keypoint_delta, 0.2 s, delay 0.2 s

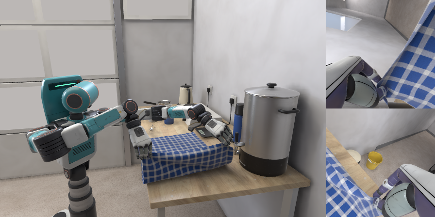R -77 447 819, 9 98 16, 48 9 -87, 0, tips 16 44 121, 23 54 121, 2 48 123, -12 47 119, -28 50 106. L 298 446 910, 64 76 -8, -17 25 95, 0, tips 19 -51 119, 21 -63 123, 4 -45 121, -13 -50 120, -28 -53 107. Camera 1478, -1 28 96, 100 2 0

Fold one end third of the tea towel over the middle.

R482500588494500506500501498t505531480i496481491m503490495l500500500 L488490599481515492483510484t502475483i499518494m501507496r500500500l500500500
